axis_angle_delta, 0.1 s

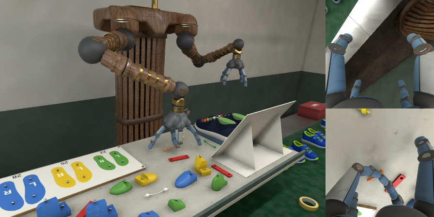R 558 -225 27, 0 0 -100, 90 -43 0, 0, tips 0 -8 163, 126 0 171, 0 9 163, -126 0 172. L 267 605 220, 0 0 -100, 0 -100 0, 195, tips 0 110 179, 110 0 179, 0 -110 179, -110 0 179. Base. Camera 1336 -947 557, -74 60 -31, 62 79 4

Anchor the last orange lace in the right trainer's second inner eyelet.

right position: -0.2 -0.4 1.7; rotation: 0.49 0.67 0.56 0.2; thumb: 0.0 0.3 -0.2; index: 0.3 0.0 -0.1; middle: 0.0 -0.4 -0.3; ring: -0.3 0.0 -0.1
left position: -0.1 0.0 0.0
base: 0.0 0.0 0.0
